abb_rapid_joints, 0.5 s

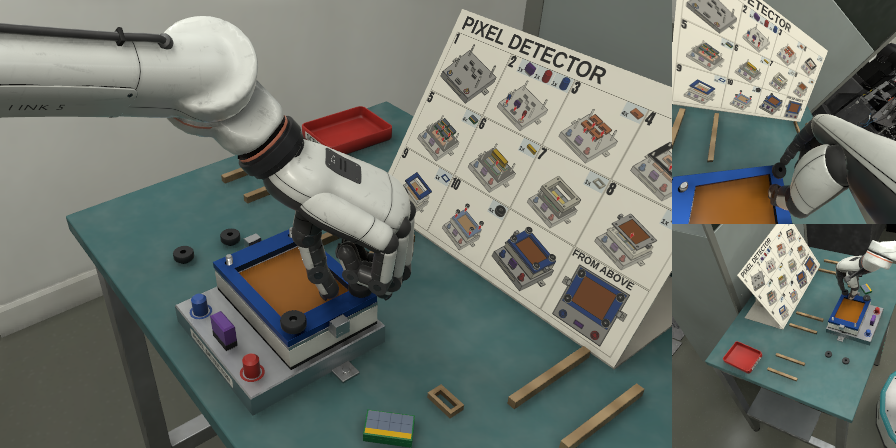R joints 9 -10 119 -47 54 45, 536 -145 93, 0 1 -100, 63 -77 -1, 22, tips 21 37 177, 21 97 178, 9 62 105, -14 57 94, -30 56 84. Torso joints 355. Base. Camera 68 -517 611, 61 52 -59, 64 -77 -2
MoveAbsJ [9.0,-9.9,118.8,-46.7,54.3,45.1], vmax, fine, tool0;
g_MoveTo 21.8;
Set_thumb [21.3,36.6,176.7];
Set_index [21.0,97.0,178.4];
Set_middle [9.3,62.4,104.8];
Set_ring [-14.3,57.2,93.5];
Set_little [-29.8,55.7,84.3];
Set_torso [355.0];
Set_base [0.0,0.0,0.0];

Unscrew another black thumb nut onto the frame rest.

MoveAbsJ [1.4,7.5,100.1,-67.0,99.8,78.9], vmax, fine, tool0;
g_MoveTo 22.0;
Set_thumb [21.3,36.7,176.8];
Set_index [21.7,97.1,178.4];
Set_middle [9.3,62.5,104.3];
Set_ring [-14.6,56.9,92.8];
Set_little [-29.7,55.7,84.4];
Set_base [0.1,0.1,0.0];
